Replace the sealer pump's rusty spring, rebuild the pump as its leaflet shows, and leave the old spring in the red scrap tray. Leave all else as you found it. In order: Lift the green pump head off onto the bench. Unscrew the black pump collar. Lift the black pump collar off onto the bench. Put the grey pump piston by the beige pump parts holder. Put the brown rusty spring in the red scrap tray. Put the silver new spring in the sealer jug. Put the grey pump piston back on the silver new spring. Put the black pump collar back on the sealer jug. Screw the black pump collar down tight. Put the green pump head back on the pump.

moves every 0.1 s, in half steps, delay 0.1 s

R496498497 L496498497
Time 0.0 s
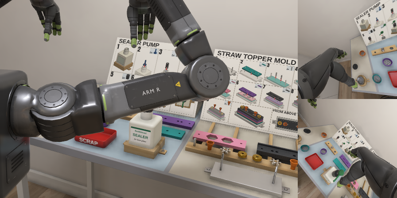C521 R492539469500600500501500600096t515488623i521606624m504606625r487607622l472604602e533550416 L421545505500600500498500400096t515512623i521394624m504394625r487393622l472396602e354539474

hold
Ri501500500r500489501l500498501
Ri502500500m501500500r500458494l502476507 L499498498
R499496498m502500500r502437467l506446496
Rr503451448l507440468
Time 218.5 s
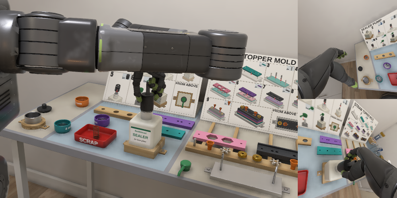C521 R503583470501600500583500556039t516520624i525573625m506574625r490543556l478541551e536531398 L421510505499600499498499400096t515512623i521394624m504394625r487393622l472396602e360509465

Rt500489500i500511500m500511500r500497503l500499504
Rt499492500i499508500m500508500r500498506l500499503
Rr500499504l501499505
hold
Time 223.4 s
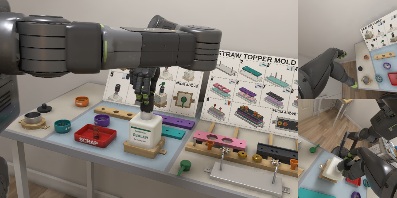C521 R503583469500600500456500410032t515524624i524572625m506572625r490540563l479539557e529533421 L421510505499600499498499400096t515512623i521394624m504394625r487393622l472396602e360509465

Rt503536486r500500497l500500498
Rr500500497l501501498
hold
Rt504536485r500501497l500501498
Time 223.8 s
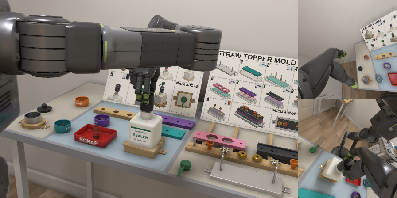C521 R503583469500600500456500410032t515524624i525571625m507572625r490540560l479540554e529533421 L421510505499600499498499400096t515512623i521394624m504394625r487393622l472396602e360509465

hold
hold
R500494496r500501499l500501498
hold
hold
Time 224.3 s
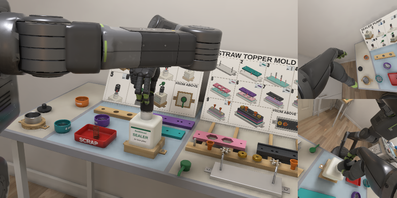C521 R503583469500600500456500410032t514524624i525571625m507572625r490541557l478542551e529533421 L421510506499600499498499400096t515512623i521394624m504394625r487393622l472396602e360509465

R500494496499508498500t505536486r499501499
R500494496499516498500
R500494496500522500500
R498494496500522500500t507537485r500501499
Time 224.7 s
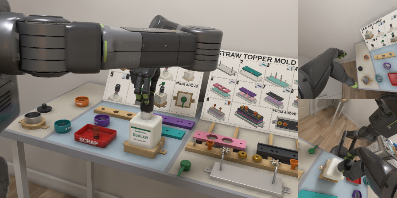C521 R503583469500600500449500414032t513524624i525571625m507572625r490542556l478542551e529533420 L421510506499600499498499400096t515512623i521394624m504394625r487393622l472396602e360509465

R498494496500522500500
R498494496500522500500
R498494496500522500500
R500494496500522500500
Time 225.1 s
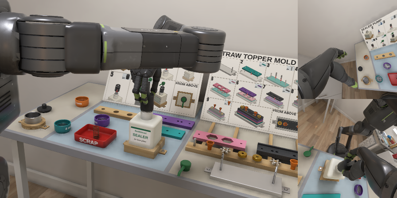C521 R503583469500600500437500423032t514524624i525571625m507572625r490543556l478542551e530533417 L421510506499600499498499400096t515512623i521394624m504394625r487393622l472396602e360509465

R498494496500522500500
R498494496500522500500t508537485
R498494496500522500500
R498494496500522500500
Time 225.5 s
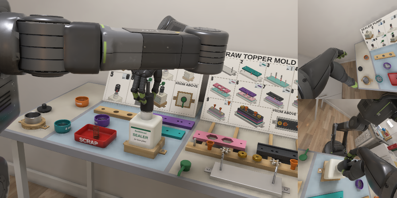C521 R503583469500600500426500433032t515524624i525571625m507572625r490543556l478542551e531533415 L421510506499600499498499400096t515512623i521394624m504394625r487393622l472396602e360509465

R500494496500522500500
R500494496500522500500
R498494496500522500500
R498494496500522500500
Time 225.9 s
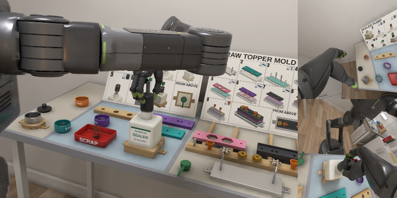C521 R503583469500600500417500444032t515524624i525571625m507572625r490543556l478542551e532533412 L421510506499600499498499400096t515512623i521394624m504394625r487393622l472396602e360509465

R497494495501522502500
R497494495501522502500
R497494495500522500500
R497494495500522500500
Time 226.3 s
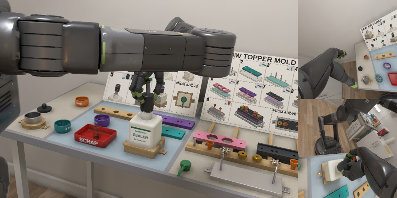C521 R503583469500600500410500457032t515524624i525571625m507572625r490543556l478542551e534532408 L421510506499600499498499400096t515512623i521394624m504394625r487393622l472396602e360509465

R497494495500522500500
R497494495500522500500
R497494495500522500500
R498494496500522500500
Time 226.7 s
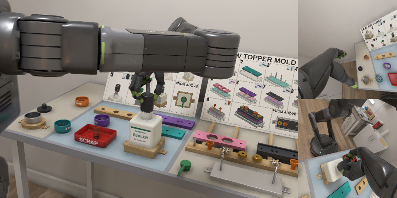C521 R503583469500600500404501471032t515524624i525571625m507572625r490543556l478542551e535532405 L421510506499600499498499400096t515512623i521394624m504394625r487393622l472396602e360509465

R497494495500522500500
R495494496500522500500
R495494496500522500500
R497494495501520502500
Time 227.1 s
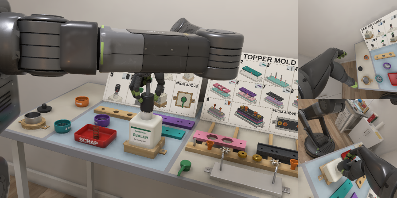C521 R503583469501600500401501486032t515524624i525571625m507571625r490543556l478542551e535531401 L421510506499600499498499400096t515512623i521394624m504394625r487393622l472396602e360509465

R497494495501520502500t508537485
R496494497500522500500
R495494496500522500500
R497494495500522500500
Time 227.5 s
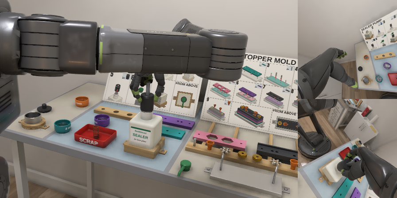C521 R503583470501600500400501500032t518524624i525571625m507571625r490543556l478542551e536531398 L421510506499600499498499400096t515512623i521394624m504394625r487393622l472396602e360509465

R497494495500522500500
R497494495500522500500
R497494495500522500500
R497494495501522502500
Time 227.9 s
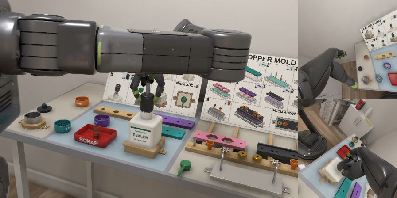C521 R503583470501600500401501515032t518524624i525571625m507571625r490543556l478542551e537530394 L421510506499600499498499400096t515512623i521394624m504394625r487393622l472396602e360509465

R495494496501522502500t504537485m499483494
R495494496500522500500
R495494496500522500500
R495494496500522500500
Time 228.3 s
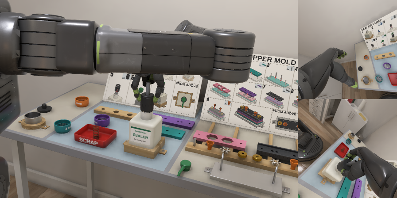C521 R503583469501600500404501529032t517524624i525571625m506571625r490543556l478542551e537529390 L421510505499600499498499400096t515512623i521394624m504394625r487393622l472396602e360509465

R495494496500522500500
R496494497500522500500
R496494497501522502500
R496494497501522502500
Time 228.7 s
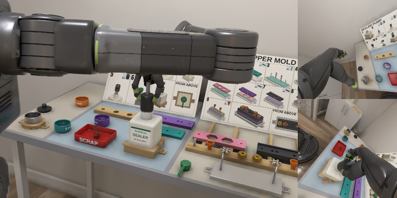C521 R503583469501600500410500543032t517524624i525571625m506571625r490543556l478542551e537528386 L421510505499600499498499400096t515512623i521394624m504394625r487393622l472396602e360509465

R496494497500522500500
R495494498500522500500
R496494497500520500500
R496494497500520500500
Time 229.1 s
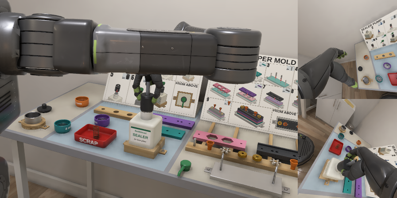C521 R503583469500600500417500556032t517524624i525571625m506571625r490543556l478542551e537527383 L421510505499600499498499400096t515512623i521394624m504394625r487393622l472396602e360509465

hold
hold
hold
R496494497500510500500
R496494497500518500500
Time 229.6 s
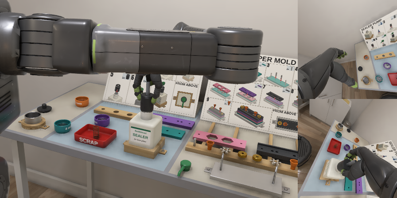C521 R503583469500600500420501560032t517524624i525571625m506571625r490543556l478542551e537527382 L421510506499600499498499400096t515512623i521394624m504394625r487393622l472396602e360509465

R495494498502522499500
R495494498502522499500
R495494498501520502500
R495494498501520502500
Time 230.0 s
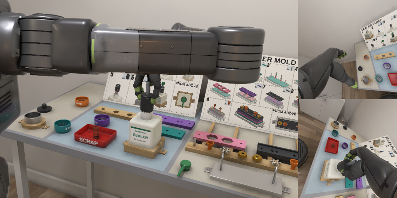C521 R503583469501600500430501571032t516524624i525571625m506571625r490543556l478542551e537526379 L421510505499600499498499400096t515512623i521394624m504394625r487393622l472396602e360509465

R495494498500522500500
R495494498500522500500e500504487
R496494500500522500500
R496494500502522499500
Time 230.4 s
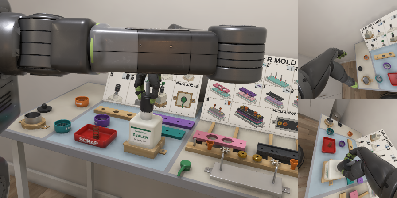C521 R503583469500600500441500580032t515524624i525571625m506571625r490543556l478542551e537526376 L421510505499600499498499400096t515512623i521394624m504394625r487393622l472396602e360510465

R496494500502522499500
R496494500500522500500
R496494500500522500500
R496494502500524500500
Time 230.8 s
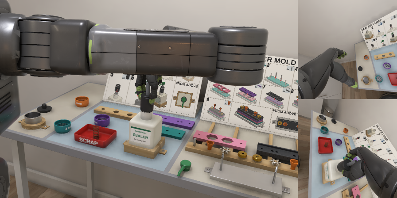C521 R503583469500600500453501588032t513524624i525570625m507571625r490543556l478542551e536525375 L421510505499600499498499400096t515512623i521394624m504394625r487393622l472396602e360510465

R496494502502524499500
R496494502502522499500
R498494501500516500500
R498494501500512500500t511537485i496482495m499482493
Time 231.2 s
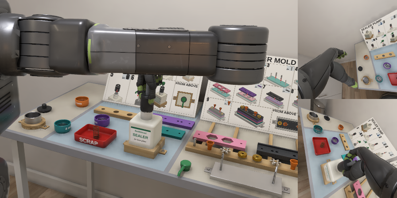C521 R502583469500600500466500594032t512524624i525570625m507572625r490543556l478542551e536525374 L421510505499600499498499400096t515512623i521394624m504394625r487393622l472396602e360510465

R498494501500510500500
R498494501502510499500
R498494501500510500500t512538485
R498494501500508500500
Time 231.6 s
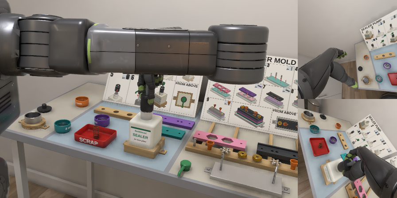C521 R502583469500600500471500596032t512524624i525570625m507572625r490543556l478542551e536525373 L421510505499600499498499400096t515512623i521394624m504394625r487393622l472396602e360510465

R498494501500508500500
R498494501502510499500t513538484
R498494501502510499500
R498494501500508500500
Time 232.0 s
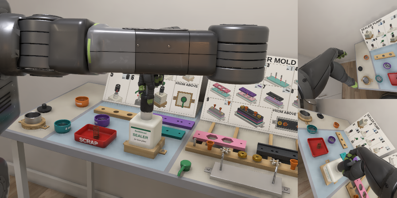C521 R502583469500600500476500597032t513524624i525570625m507571625r490543556l478542551e536525373 L421510505499600499498499400096t515512623i521394624m504394625r487393622l472396602e360510465

R496494502500508500500
R496494502500510500500
R498494501500510500500
R497498499500500500500
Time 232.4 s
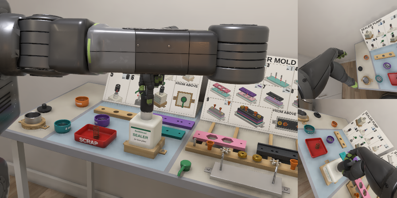C521 R502583469500600500480500598032t513524624i525570625m507572625r490543556l478542551e536525373 L421510505499600499498499400096t515512623i521394624m504394625r487393622l472396602e360510465

hold
Rt514538484i496481494
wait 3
R497496499500504500500
R497496499500506500500
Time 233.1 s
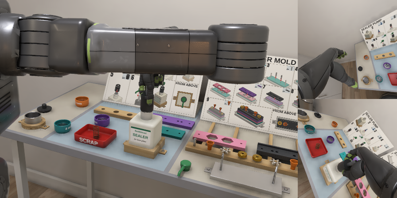C521 R502583469500600500479500598032t513524624i524570625m507572625r490543556l478542551e536524373 L421510505499600499498499400096t515512623i521394624m504394625r487393622l472396602e360510465

R497498499500508500500t515538484
hold
R497496499500506500500
R497496499500506500500
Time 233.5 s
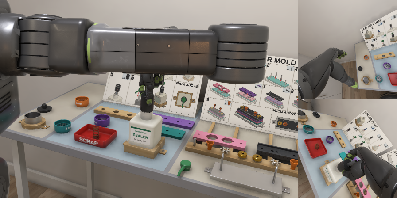C521 R502583469500600500481500598032t513524624i524570625m507572625r490543556l478542551e536524373 L421510505499600499498499400096t515512623i521394624m504394625r487393622l472396602e360510465

R497498499500500500500
hold
Rt516538484m499481493
hold
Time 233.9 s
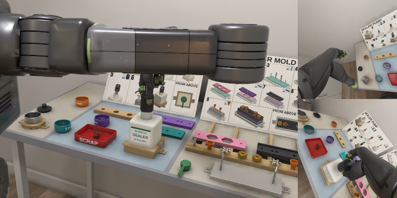C521 R502583469500600500480500598032t513524624i524570625m507572625r490543556l478542551e536524373 L421510505499600499498499400096t515512623i521394624m504394625r487393622l472396602e360510465

hold
Rt511526492i497487497m499488496
Rt503506499i499497499m500497499
Rt500499500i500501500m500501500
Rt501499500i500501500m500501500
Rt502499500i500502500m500501500
Rt501498500i500502500m500502500
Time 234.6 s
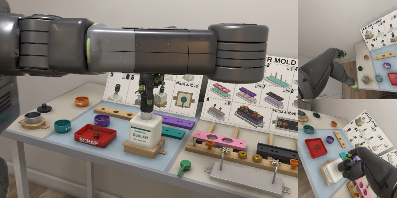C521 R502583469500600500481500598037t513521624i524572625m507574626r490543556l478542551e536524373 L421510505499600499498499400096t515512623i521394624m504394625r487393622l472396602e360510465

Rt502492500i500507500m500507500r500499502l500499501
Rt502488500i500511500m500511500r500497503l501497503
Rt501492500i499508500m500508500r500498506l501498505
Ri499503500m500502500r500499504
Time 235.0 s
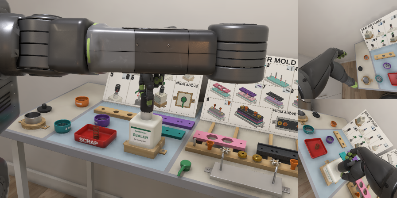C521 R502583469500600500481500598057t515511624i524582625m507584626r490540559l479539554e536524373 L421510505499600499498499400096t515512623i521394624m504394625r487393622l472396602e360510465

Rl500500502
Rt500501500r500500502l500500503
Rr500500502
Rr500500502l500500503
Rr500500502
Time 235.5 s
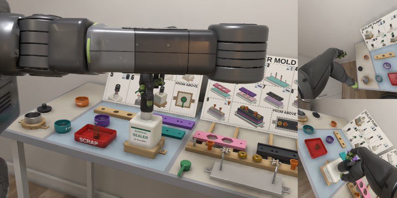C521 R502583469500600500481500598056t515511624i523582625m507583626r490540564l479539558e536524373 L421510505499600499498499400096t515512623i521394624m504394625r487393622l472396602e360509465

Rr500500502
Rr500500502
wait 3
R496498502
hold
hold
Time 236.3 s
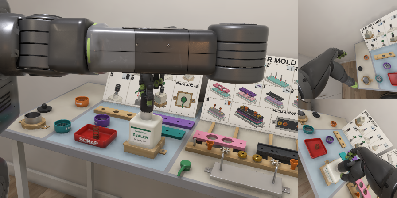C521 R502583469500600500481500598056t515511624i523582625m507583626r490540566l479539559e536524374 L421510505499600499498499400096t515512623i521394624m504394625r487393622l472396602e360510465

hold
R498472501500498500500
R498448501500496500500
R498432501501494497500
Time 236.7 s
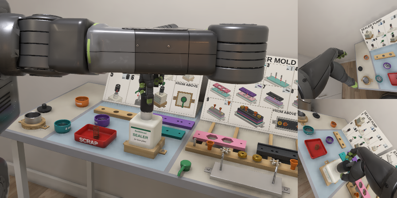C521 R502579470499600500480500598056t515511624i523582625m507583626r490540566l479539559e536524373 L421510505499600499498499400096t515512623i521394624m504394625r487393622l472396602e360510465

R499432498499492498500
R499432498500490500500
R499438498500490500500
R499458498
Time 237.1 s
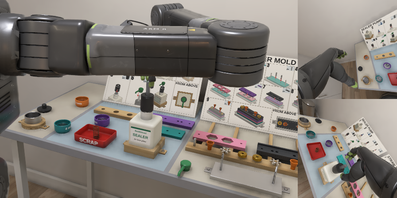C521 R502566470500600500474500597056t515511624i523582625m507583626r490540566l479539559e536524373 L421510505499600499498499400096t515512623i521394624m504394625r487393622l472396602e360510465

hold
hold
hold
R513490486500490500500m500499500
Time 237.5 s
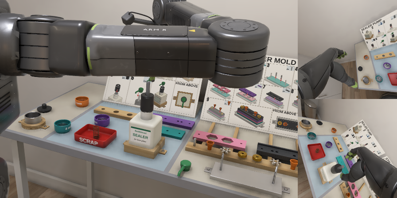C521 R503564469500600500473500596056t515511624i523582625m507583626r490540566l479539559e536524373 L421510505499600499498499400096t515512623i521394624m504394625r487393622l472396602e360510465

R528482472500478500500
R542482460500474500500t501505500i500498500m500497499r500500499
R548490454500472500500t500502500m500499500r500501500
R554506449500470500500t500504500i500497500m500497500e489504454
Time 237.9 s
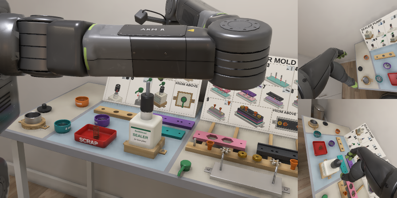C521 R510562463500600500458500591052t515514624i523581625m507581625r490540566l479539559e535523366 L421510505499600499498499400096t515512623i521394624m504394625r487393622l472396602e360510465

R558520447500468500500t500499500i500499500m499500500r500500501
R560536446500468500500
R558548447499470498500i500501500m500501500
R549556452499474498500
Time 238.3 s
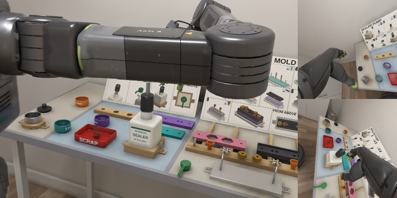C521 R522568452500600500440500580051t515513624i523580625m506580625r490540566l479539559e532524358 L421510505499600499498499400096t515512623i521394624m504394625r487393622l472396602e360509465

R539562459499476498500
R533574464500478500500
R529584469500480500500
R521590475499486498500
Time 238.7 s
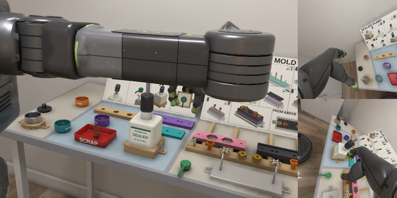C521 R530583444500600501428500569052t515513624i523580625m506580625r490540566l479539559e532525356 L421510505499600499498499400096t515512623i521394624m504394625r487393622l472396602e360509465

R515590481499490498500
R508586489
R503580496500496500500
R498574501
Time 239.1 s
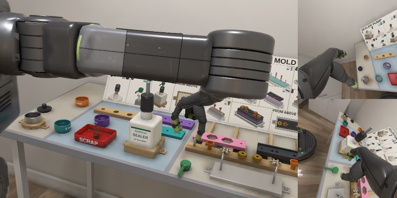C521 R532601442500600500425500566052t515513624i523580625m506580625r490540566l479539559e533526359 L421510505499600499498499400096t515512623i521394624m504394625r487393622l472396602e360509465

R498570501
R500564500e508516523
R497554499
R498532501
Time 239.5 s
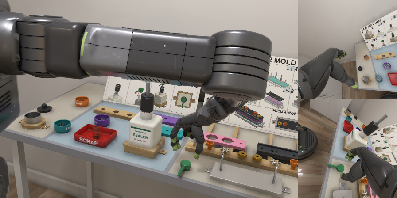C521 R532614442500600500424500565052t515513624i523580625m506580625r490540566l479539559e534529364 L421510505499600499498499400096t515512623i521394624m504394625r487393622l472396602e360509465

R497512499
hold
hold
hold
R499504498t500503500i500499500m500498500r500500499
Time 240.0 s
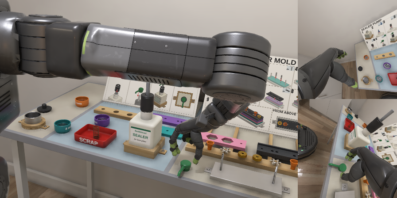C521 R532616442500600500424500565052t515513624i523580625m506580625r490540566l479539559e534529365 L421510505499600499498499400096t515512623i521394624m504394625r487393622l472396602e360509465

R500514500t501508499i500496499m500496499r500500498l500500499
R498518501t500503500i500498500m500499500r500500499l501500500
R498518501t500508499i500495500m500496499r500500498l500500499
R499518498t499498500i500500501m500500501r500500501l500500501
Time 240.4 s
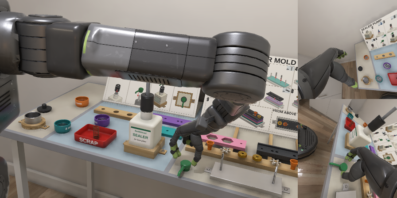C521 R532619442500600500424500565045t515518624i523578625m506578625r490540565l479539559e535529367 L421510505499600499498499400096t515512623i521394624m504394625r487393622l472396602e360509465

R500518500t500497500
Ri500501500
R498502501
hold
